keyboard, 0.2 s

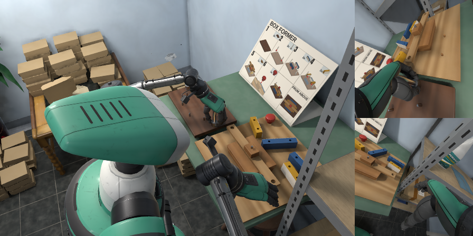R 137 737 409, 0 100 0, 98 0 20, 96, tips 15 -12 123, 21 106 124, 4 106 125, -13 107 122, -28 104 102. L 85 900 858, -1 100 0, -90 -1 44, 16, tips 16 -31 124, 24 -61 125, 7 -63 125, -10 -41 57, -22 -42 52. Base. Camera 1743, -6 71 70, 100 8 0

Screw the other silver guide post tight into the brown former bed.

L> e25 x15 thumb 0 -2 -1 index 0 1 -1 middle 0 1 -1 ring -1 -1 -1
